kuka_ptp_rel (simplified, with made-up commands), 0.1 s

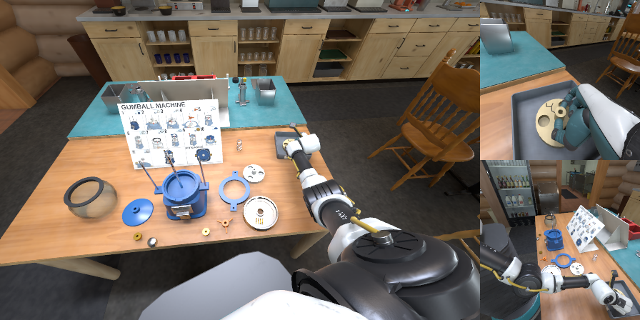R joints 32 29 41 6 -30 69, 577 -584 26, 47 16 -87, 36 -93 3, 8, tips 17 30 107, 18 62 108, 6 45 63, -10 43 56, -22 42 51. Torso joints 335. Base. Head -25 48. Camera 85 -38 711, 57 -28 -77, -42 -91 2

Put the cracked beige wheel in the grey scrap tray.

PTP_REL {A1 0.06, A2 -0.01, A3 -0.09, A4 0.00, A5 0.03, A6 -0.03}
GRIP(0.0)
SET_thumb({thumb_x 0.0, thumb_y -2.0, thumb_z 1.4})
SET_index({index_x -0.5, index_y 2.5, index_z 1.5})
